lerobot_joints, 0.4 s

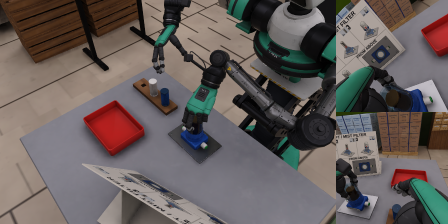R joints 62 92 -41 132 -82 46 -125, 450 -186 192, 0 64 -77, 100 0 0, 96, tips 15 -12 123, 21 106 124, 4 106 125, -13 107 122, -28 104 102. L joints 79 20 -63 107 35 -113 81, 520 21 112, 0 0 -100, -95 -32 0, 48, tips 14 -13 124, 24 -76 125, 6 -76 125, -10 -43 56, -22 -42 51. Torso joints 206. Base. Camera 904 468 809, -36 -57 -74, -82 57 -5
{"right_j1.pos": 62.2, "right_j2.pos": 91.5, "right_j3.pos": -40.6, "right_j4.pos": 131.6, "right_j5.pos": -82.0, "right_j6.pos": 45.8, "right_j7.pos": -124.9, "right_grip.pos": 100, "right_thumb_x.pos": 15.0, "right_thumb_y.pos": -12.0, "right_thumb_z.pos": 123.1, "right_index_x.pos": 21.1, "right_index_y.pos": 105.6, "right_index_z.pos": 124.2, "right_middle_x.pos": 4.0, "right_middle_y.pos": 106.2, "right_middle_z.pos": 125.3, "right_ring_x.pos": -12.5, "right_ring_y.pos": 106.7, "right_ring_z.pos": 121.6, "right_little_x.pos": -28.1, "right_little_y.pos": 104.4, "right_little_z.pos": 102.2, "left_j1.pos": 79.3, "left_j2.pos": 20.0, "left_j3.pos": -63.1, "left_j4.pos": 106.6, "left_j5.pos": 35.2, "left_j6.pos": -112.8, "left_j7.pos": 81.1, "left_grip.pos": 50, "left_thumb_x.pos": 13.9, "left_thumb_y.pos": -13.4, "left_thumb_z.pos": 124.3, "left_index_x.pos": 23.8, "left_index_y.pos": -75.9, "left_index_z.pos": 125.4, "left_middle_x.pos": 6.3, "left_middle_y.pos": -76.0, "left_middle_z.pos": 125.3, "left_ring_x.pos": -10.0, "left_ring_y.pos": -43.4, "left_ring_z.pos": 55.5, "left_little_x.pos": -21.8, "left_little_y.pos": -42.1, "left_little_z.pos": 50.7, "t1.pos": 205.6, "forward.pos": 0.0, "left.pos": 0.0, "turn_left.pos": 0.0}

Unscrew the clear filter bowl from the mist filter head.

{"right_j1.pos": 62.1, "right_j2.pos": 91.8, "right_j3.pos": -40.8, "right_j4.pos": 131.8, "right_j5.pos": -81.9, "right_j6.pos": 45.5, "right_j7.pos": -125.0, "right_grip.pos": 100, "right_thumb_x.pos": 14.9, "right_thumb_y.pos": -11.9, "right_thumb_z.pos": 123.1, "right_index_x.pos": 21.1, "right_index_y.pos": 105.6, "right_index_z.pos": 124.3, "right_middle_x.pos": 3.9, "right_middle_y.pos": 106.2, "right_middle_z.pos": 125.3, "right_ring_x.pos": -12.6, "right_ring_y.pos": 106.7, "right_ring_z.pos": 121.6, "right_little_x.pos": -28.2, "right_little_y.pos": 104.3, "right_little_z.pos": 102.2, "left_j1.pos": 92.4, "left_j2.pos": 18.3, "left_j3.pos": -76.4, "left_j4.pos": 100.5, "left_j5.pos": 48.5, "left_j6.pos": -115.6, "left_j7.pos": 104.4, "left_grip.pos": 34, "left_thumb_x.pos": 18.5, "left_thumb_y.pos": -58.3, "left_thumb_z.pos": 109.2, "left_index_x.pos": 21.7, "left_index_y.pos": -51.1, "left_index_z.pos": 118.4, "left_middle_x.pos": 5.9, "left_middle_y.pos": -53.3, "left_middle_z.pos": 116.9, "left_ring_x.pos": -10.1, "left_ring_y.pos": -43.7, "left_ring_z.pos": 55.4, "left_little_x.pos": -21.4, "left_little_y.pos": -42.1, "left_little_z.pos": 50.6, "t1.pos": 206.4, "forward.pos": -0.1, "left.pos": 0.0, "turn_left.pos": 0.0}
